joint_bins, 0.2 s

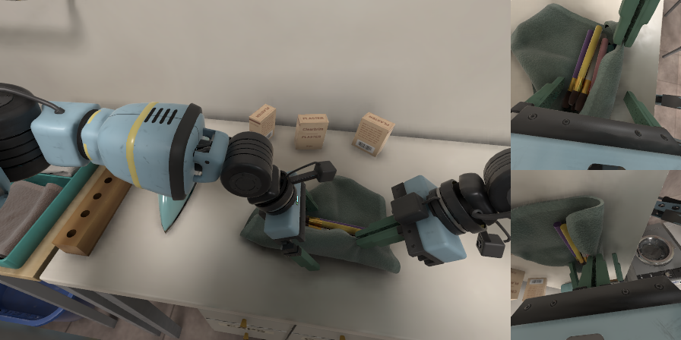R joints 135 57 -117 126 -72 43 -34, 413 -141 896, 0 56 -83, -100 0 0, 4. L joints 115 23 -101 109 85 -46 -4, 432 -59 854, 0 -56 -83, -100 0 0, 110. Torso joints 381. Base. Head 9 49. Camera 201 12 1281, 65 10 -75, 15 -99 0

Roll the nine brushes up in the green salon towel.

128 128 128 127 129 128 127 7 125 124 126 124 125 131 129 234 128 128 128 128 128 128
